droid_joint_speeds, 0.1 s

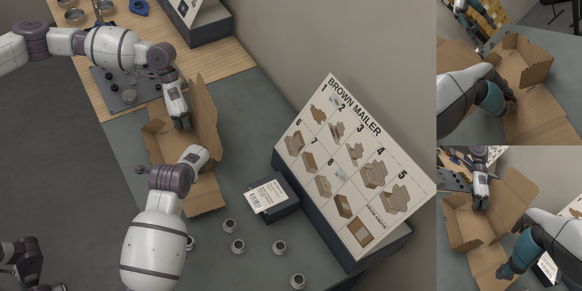R joints 79 52 -48 116 60 -62 19, 723 -149 131, 12 12 -99, 81 56 17, 69, tips 22 -3 153, 21 118 155, 8 55 94. L joints 96 42 -73 84 102 -65 -63, 783 128 24, 12 -2 -99, 8 100 -1, 0, tips 22 -46 153, 31 -61 154, 6 -66 154. Torso joints 425. Base. Camera 488 -785 1201, 26 53 -81, 90 -44 0

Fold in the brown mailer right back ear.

[-0.08, 0.13, 0.14, 0.08, 0.04, -0.17, 0.63, 0.43, 0.000, 0.000, 0.000, 0.000, 0.000, 0.000, 0.000, 0.000, 0.000, 0.00, 0.00, 0.00, 0.00, 0.00, 0.00, 0.00, 1.00, 0.000, 0.000, 0.000, 0.000, 0.000, 0.000, 0.000, 0.000, 0.000, 0.000, 0.000, 0.000, 0.00]
